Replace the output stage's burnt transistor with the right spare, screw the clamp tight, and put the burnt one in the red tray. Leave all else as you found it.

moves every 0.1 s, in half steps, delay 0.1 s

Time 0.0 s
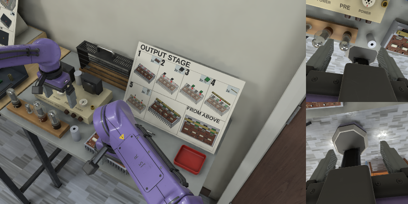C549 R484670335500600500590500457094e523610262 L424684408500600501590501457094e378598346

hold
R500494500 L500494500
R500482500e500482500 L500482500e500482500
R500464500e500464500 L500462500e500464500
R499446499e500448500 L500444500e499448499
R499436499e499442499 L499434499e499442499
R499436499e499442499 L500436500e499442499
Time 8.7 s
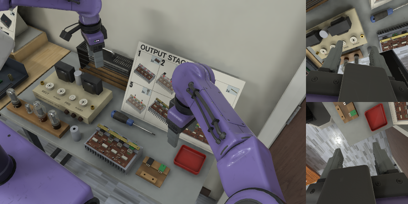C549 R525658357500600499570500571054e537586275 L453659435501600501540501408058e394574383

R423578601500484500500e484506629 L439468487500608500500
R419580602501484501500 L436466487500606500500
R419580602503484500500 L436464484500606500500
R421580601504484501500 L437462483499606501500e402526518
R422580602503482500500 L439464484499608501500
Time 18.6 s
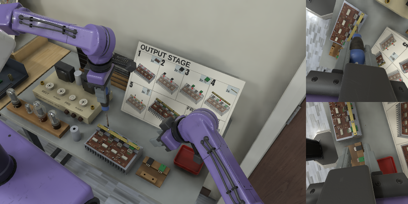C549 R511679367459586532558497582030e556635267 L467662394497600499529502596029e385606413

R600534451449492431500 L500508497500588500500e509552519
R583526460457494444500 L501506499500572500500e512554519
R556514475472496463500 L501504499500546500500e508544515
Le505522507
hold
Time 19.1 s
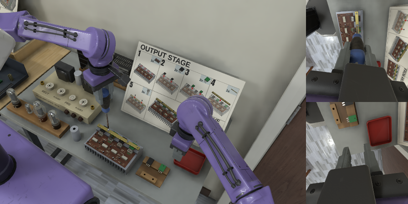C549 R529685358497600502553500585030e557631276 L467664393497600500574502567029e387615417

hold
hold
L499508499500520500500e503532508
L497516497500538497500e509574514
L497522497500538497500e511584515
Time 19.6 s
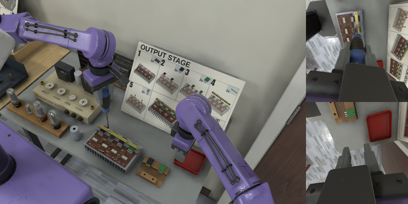C549 R530685357500600500553500585030e557630277 L467664393497600501578502563029e387617417

L499522499501516499500e507568510
R500500500 L499516501500460500500e504532504
L499510499501406501500e499494499
L501506499500364500500e490462496
L501506499500346500500e487440491
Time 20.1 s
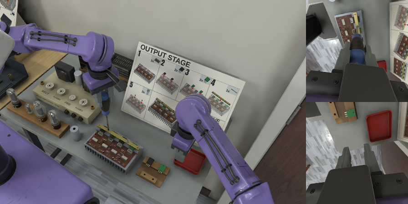C549 R530685357500600500553500585030e557630277 L466667393498600501575501566029e389627419

L500504500500340500500e487434488
L500504500499338501500e487436485
L500504500499338501500e488438483
L500504500499338501500e489440482
L499504499499338501500e491440481
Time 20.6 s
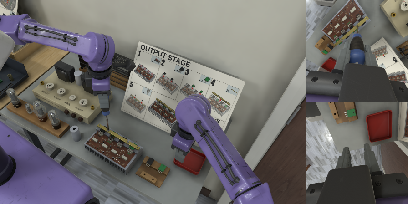C549 R530685357500600500553500585030e557630277 L467667393498600499477501597029e386615417

L499504499499338501500e493442478
L499504499499340501500e495440473
L501504499499340501500e497440470
L501504499499338501500e500440467
L501504499499338501500e501438466
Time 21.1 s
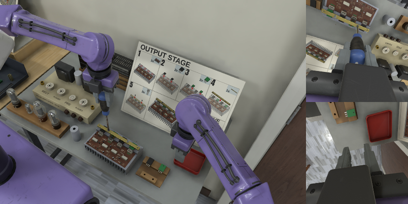C549 R530685357500600500553500585030e557630277 L467667394500600499403501523029e385603412

L500504497497338500500e503438462
L499504499499338499500e504436457
L499504499497338500500e508438450
L500504500499338501500e512438446
L500504500499338501500e518440443
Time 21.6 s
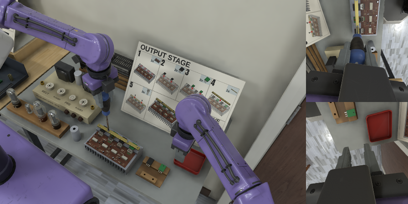C549 R530685357500600500553500585030e557630277 L466667394502600500437501423029e385591404

L500504500499338501500e519446444
L497504500499338501500e520448440
L497504500497338503500e526448434
L497504500497338503500e530448427
L499504499497338503500e535452421
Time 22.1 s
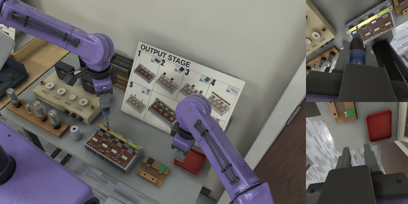C549 R530685357500600500553500585030e557630277 L466667394502600502541501409029e388579392

L499504499497338503500
L499502499497338503500
L499504499497338500500e542468411
L499504499499338501500e543474412
L499504499499338501500e543480412
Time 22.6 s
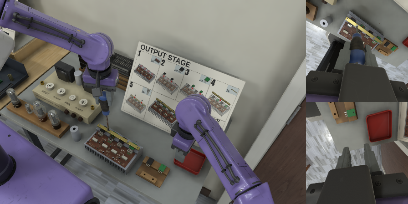C549 R530685357500600500553500585030e557630277 L466667393499600501600501497029e395570375

L499504499499346501500e545486416
L499502501500386503500e534494436
Le523498464
L499504501500474503500
hold
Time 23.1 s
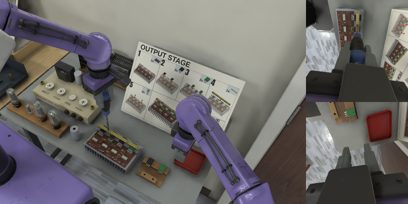C549 R530685357500600500553500585030e557630277 L467667392499600499564501577028e402568361

hold
hold
L497492500
L497484500500508503500
L497482500500550503500
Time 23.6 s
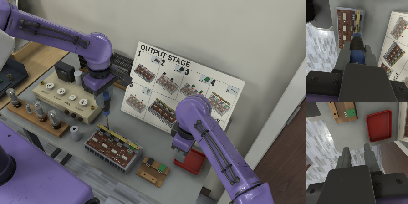C549 R530685357500600500553500585030e557630277 L467667392499600499561501579028e402568361

L497486500500598500500
L499494499499636499500e458510575
L499498501499652499500e455518590
L500498503499658499500e457526594
L500498503499660499500e460532591
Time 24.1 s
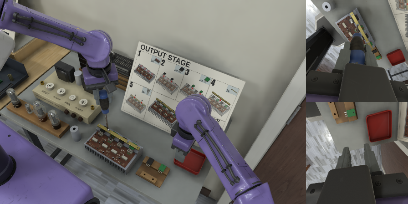C549 R530685357500600500553500585030e557630277 L466665392498600500598501518028e397569370

L501498501500660500500e464538589
L500500500501660499500e467544586
L500500500500658497500e469550583
L500500500499658499500e473554579
L500500500499658499500e478558574
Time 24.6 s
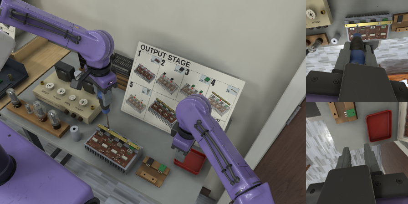C549 R530685357500600500553500585030e557630277 L465665393500600501559501419028e389576388

L501500501500660500500e483560569
L500500500500660500500e486562566
L500500500500660500500e488564560
L500500500500660500500e491564554
L500500500499660499500e493564548
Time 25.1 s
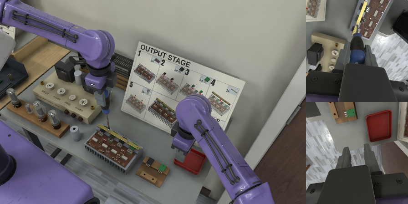C549 R530685357500600500553500585030e557630277 L466665394501600500454500411028e385588402

L500500500499660499500e495562544
L500500500499660499500e497562541
L500500500501660499500e501562537
L501500499500660500500e503562532
L500500500500660500500e504562528
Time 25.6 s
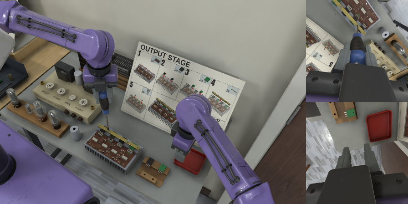C549 R530685357500600500553500585030e557630277 L467665394500600499400500502028e384601411

L500500500499660499500e504562525
L500500500499660499500e505562524
L499500499499660499500e507562522
L499502499500660500500e509562519
L499502499500660500500e509562517
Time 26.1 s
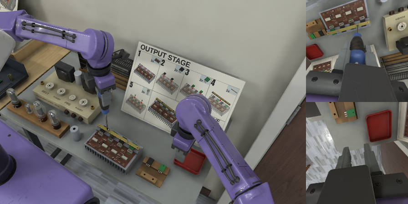C549 R530685357500600500553500585030e557630277 L467665393499600499458501591028e386613416

L500502500500660500500e512562514
L500500500499660499500e512562511
L500500500499660499500e513562509
L500500500499652499500e516560506
L500500500500610500500e513544504
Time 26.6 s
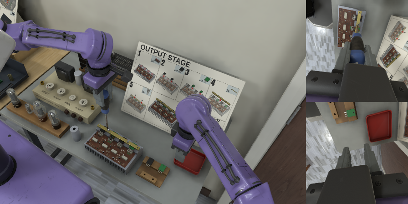C549 R530685357500600500553500585030e557630277 L466665393499600500563501578028e388626419

L500500500500562500500
hold
hold
L499498499500502500500
hold
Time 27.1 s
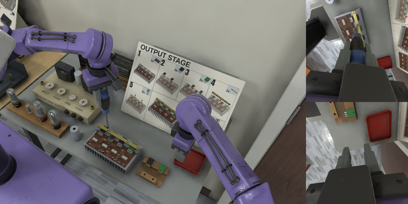C549 R530685357500600500553500585030e557630277 L466665392499600500587501549028e389631419

hold
L499502501499500499500
L499506501
L499512501
L499516501499492499500
L500514500499450499500
L500508500500402500500
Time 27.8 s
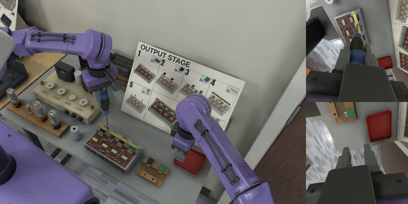C549 R530685357500600500553500585030e557630277 L466667393500600499587501550028e389633419

L500506500499364501500e487452496
L500506500499346501500e486446495
L500504500499340501500e488444492
L500504500499340501500e491440489
L500504500500340503500e494438486
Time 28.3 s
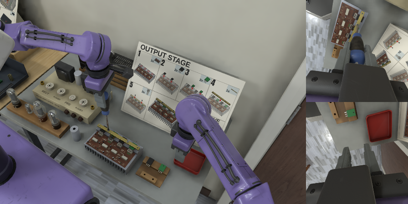C549 R530685357500600500553500585030e557630277 L467667393501600499521500598028e386624419

L500504500499340501500e495438485
L499504499497338503500e498438482
L499504499497338503500e499438480
L499504499497338503500e502438477
L499504499497340503500e503438473
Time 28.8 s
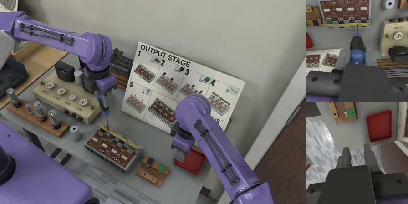C549 R530685357500600500553500585030e557630277 L467667394502600501422501562028e384612416

L499504499496340502500e505438472
L500504497496338502500e504440469
L501504499497338500500e504440466
L501504499497338500500e507440463
L500504500497340500500e505440459
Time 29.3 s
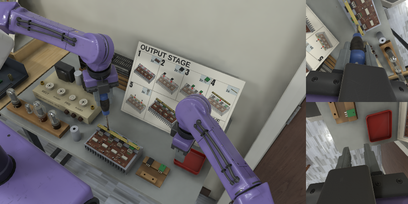C549 R530685357500600500553500585030e557630277 L466667395501600501410501457029e385599410

L500502500497340500500e507440454
L500502500499340499500e508440450
L500502500500338500500e512440446
L500502500500338500500e515440440
L500502500500338500500e517440434
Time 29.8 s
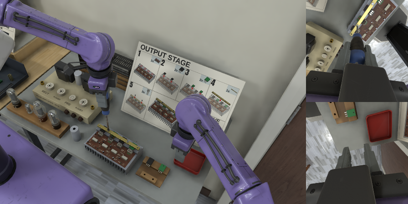C549 R530685357500600500553500585030e557630277 L465667394500600500498500400028e386587401

L500502500500340500500e521442427
L500502500500340500500e525444423
L500502500500340500500e529448418
L500502500501338501500e533452414
L500502500501338501500e539458411
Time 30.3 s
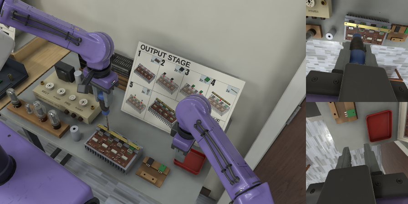C549 R530685357500600500553500585030e557630277 L465667393500600500589500454028e390576387

L500502500501340501500e542464408
L500502500501340501500e544472408
L499502501501348501500e545478410
L499502501501390501500e534488434
L499502501501438501500e522494461
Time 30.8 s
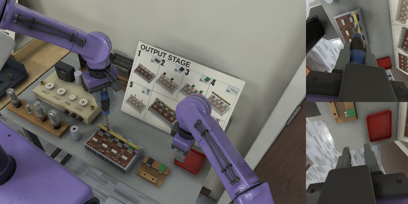C549 R530685357500600500553500585030e557630277 L466667393500600499580501560028e398568369

Le512498484
hold
hold
hold
L497490500
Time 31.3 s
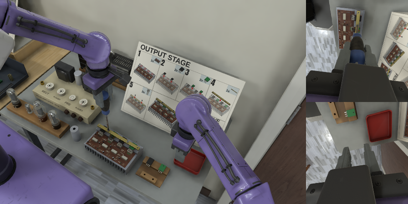C549 R530685357500600500553500585030e557630277 L466667393500600499561501579028e400568365

L497482500501510501500
L497480500501550501500
L500486500501598501500e470510554
L500494500500636500500e462520579
L501498501500654500500e460528591
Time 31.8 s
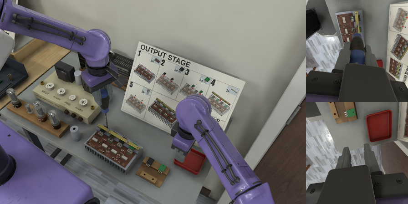C549 R530685357500600500553500585030e557630277 L466665393499600500582501557028e398568367

L501500501500658500500e461534592
L501500501500660500500e465540591
L500500500499660499500e468546588
L500500500499660499500e471552585
L500500500499658499500e475556580
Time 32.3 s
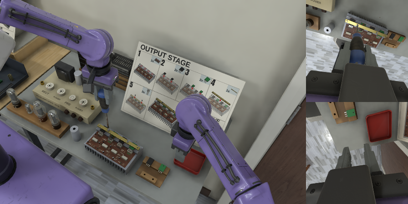C549 R530685357500600500553500585030e557630277 L465665393500600501588501453028e390574385

L501500501500658500500e480558574
L501500501500660500500e483560569
L500500500500660500500e487562564
L500500500500660500500e490564558
L500500500499660499500e492564553
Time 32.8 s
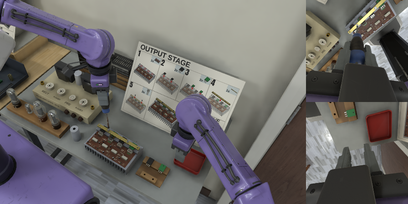C549 R530685357500600500553500585030e557630277 L465665394500600500496500400028e386586400

L500500500499660499500e493562548
L500500500499660499500e496562543
L500500500501660499500e499562540
L499502499501660499500e500562535
L499500499500660500500e501562531
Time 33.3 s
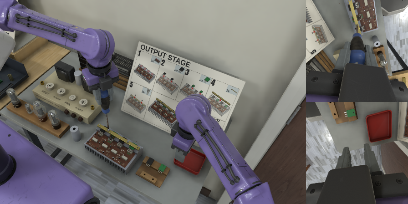C549 R530685357500600500553500585030e557630277 L466665395500600499409500459028e384598409

L499500499500660500500e503562530
L499500499499660499500e504562525
L500500500499660499500e505560524
L500500500499660499500e508562521
L500500500500660500500e509562519
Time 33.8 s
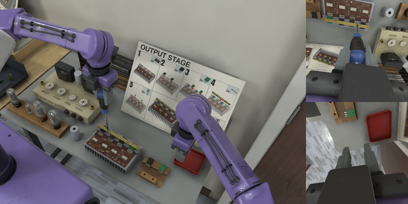C549 R530685357500600500553500585030e557630277 L467665394500600499423501564028e385611415

L500500500500660500500e509562517
L500502500500660500500e512562514
L500500500499660499500e512562511
L500500500499660499500e513562509
L500500500499660499500e516564506
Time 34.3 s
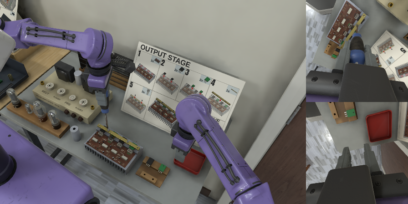C549 R530685357500600500553500585030e557630277 L467665393499600499523501597028e387623418

L500500500500652500500e517562505
L500502500500610500500e516544501
L500500500500562500500
hold
hold
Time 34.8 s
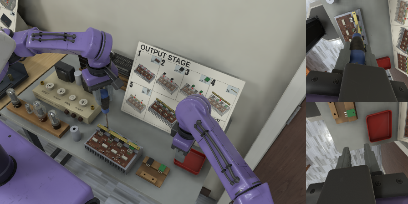C549 R530685357500600500553500585030e557631277 L466665393499600500586501550028e390634419

hold
hold
L500502500
L500506500499500499500
L500514500
L499518499499492499500
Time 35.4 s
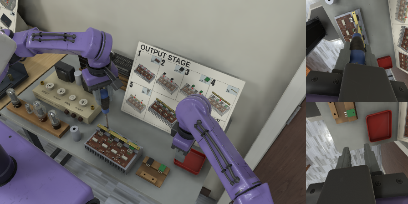C549 R530685357500600500553500585030e557631277 L466665393499600500587501549028e390634419

L499514499500450500500
L499508499500402500500e487468499
L500506500501364501500e486450498
L500506500500346503500e484444496
L500504500500342503500e487438493
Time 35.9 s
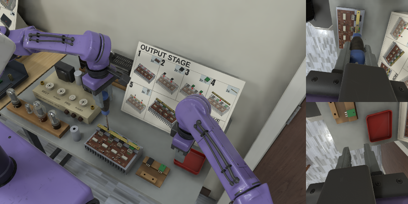C549 R530685357500600500553500585030e557631277 L466667393500600500552500585028e388632419

L499504501499340501500e490436491
L500504500500338503500e492436488
L500504500500338503500e495436485
L500504500500338503500e498436482
L500504500499338501500e496436480
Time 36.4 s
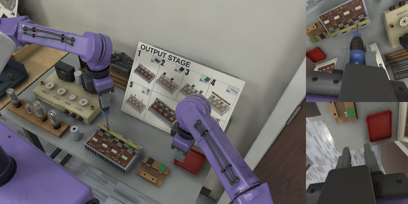C549 R530685357500600500553500585030e557631277 L467667394501600500447500585028e385619418

L500504500499338501500e496436478
L500504500499338501500e499438475
L500504500497338503500e500440473
L500504500497338503500e500440470
L499502499497338500500e500440467
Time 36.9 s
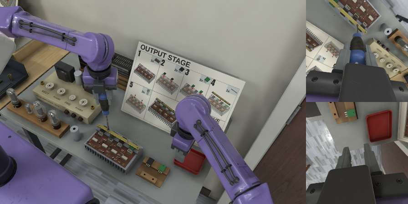C549 R530685357500600500553500585030e557631277 L466667395500600500401500490028e385606413

L499502499497338500500e500440465
L500502497497338500500e503438462
L501502499499338501500e505438456
L501502499499338501500e508438453
L500502500499340501500e508440447
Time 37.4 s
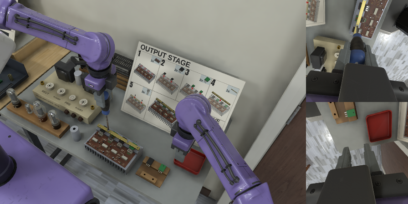C549 R530685357500600500553500585030e557631277 L465667394500600500466500406028e385594406

L500502500500340500500e510440442
L500502500500340500500e514440437
L500502500500340500500e517442431
L500502500500340500500e522442426
L500502500500340500500e525446420
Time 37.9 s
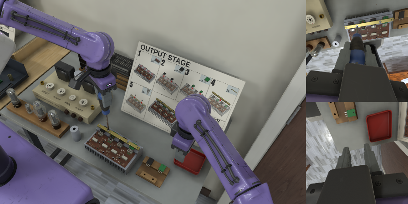C549 R530685357500600500553500585030e557631277 L465667394500600500569500428028e387582394

L499502499500338500500e531450417
L499502499501338501500e535456412
L499502499501338501500
L500502500500340503500
L500502500500348503500
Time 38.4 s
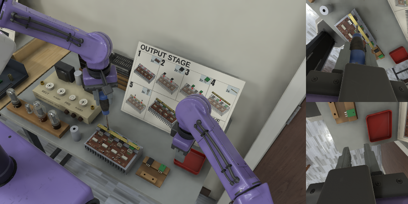C549 R530685357500600500553500585030e557631277 L466667393500600500595500531028e393572378

L500502500501390501500e536486435
L500502500501438501500
hold
L499502501501494501500
hold
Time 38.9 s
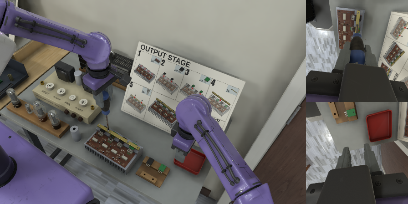C549 R530685357500600500553500585030e557631277 L466667393500600500561500579028e399569366

hold
hold
L499492501
L499482501501510501500
L499480501501552501500
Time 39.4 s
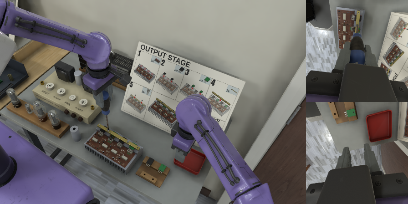C549 R530685357500600500553500585030e557631277 L466667393500600500560501580028e399569366

L500486500500600500500
L499494499500636500500e461520581
L500498500499654499500e458530592
L500500503499658499500e459538595
L500500503499660499500e464544592
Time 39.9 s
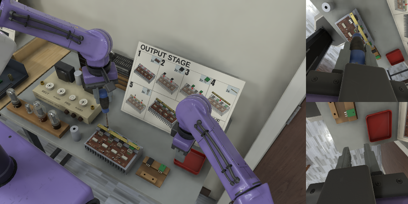C549 R530685357500600500553500585030e557631277 L466664393499600500598500517028e393571375

L500500500500658500500e468550588
L501500499500660500500e474554582
L501500499500660500500e478556577
L500500500499660499500e482558573
L500500500499658499500e484560567
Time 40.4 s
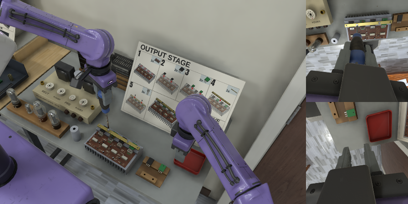C549 R530685357500600500553500585030e557631277 L465664393500600500559500419028e387581393

L500500500499658499500e488562560
L500500500500660500500e492564556
L500500500500660500500e495564550
L500500500499660499500e496562545
L500500500499660499500e497562541
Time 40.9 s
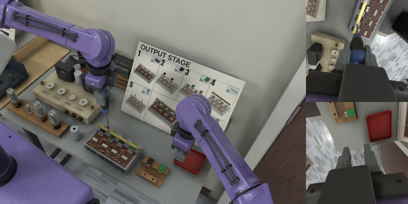C549 R530685357500600500553500585030e557631277 L466665394500600499454499411028e385593405

L500500500500660497500e500560538
L500500500500660497500e501562534
L500500500501660499500e504562531
L499500499500660500500e507562528
L499500499500660500500e507562525
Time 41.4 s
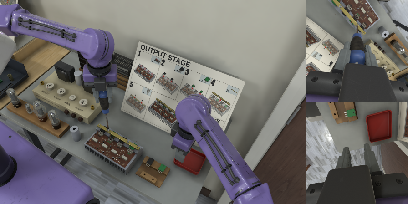C549 R530685357500600500553500585030e557631277 L466665394500600499400500502028e385605413

L499502499500660500500e508562524
L500502500499660499500e508562521
L499500501499660499500e508562518
L499500501499660499500e511562515
L499500501500660500500e513564512
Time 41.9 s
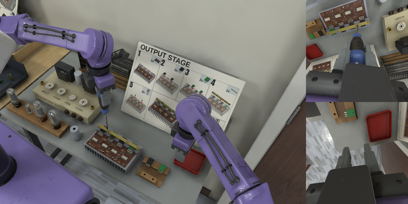C549 R530685357500600500553500585030e557631277 L467665393499600499458501591028e386618417

L500500500500660500500e516564509
L500500500500660500500e514564508
L500500500499660499500e517564505
L500500500499652499500e517558502
L500502500500610500500e513544501
